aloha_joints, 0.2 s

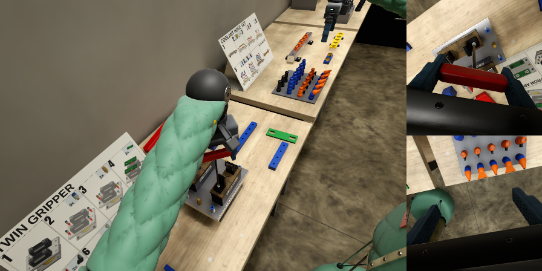R joints 28 99 0 107 -73 114 -162, 513 -671 318, 0 0 -100, 0 -100 0, 110. L joints 105 41 -77 118 -69 104 -142, 602 94 273, 0 0 -100, 68 73 0, 83. Torso joints 480. Base. Camera 376 408 738, 45 -56 -70, -83 -54 -11
[1.833, 0.710, -1.344, 2.061, -1.206, 1.817, -2.472, 0.76, 0.490, 1.722, -0.005, 1.870, -1.281, 1.986, -2.820, 1.00, 0.480, 0.000, 0.000, 0.000]

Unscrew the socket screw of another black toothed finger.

[1.825, 0.714, -1.354, 2.069, -1.216, 1.807, -2.569, 0.55, 0.488, 1.722, -0.004, 1.869, -1.280, 1.985, -2.820, 1.00, 0.480, 0.000, 0.000, 0.000]
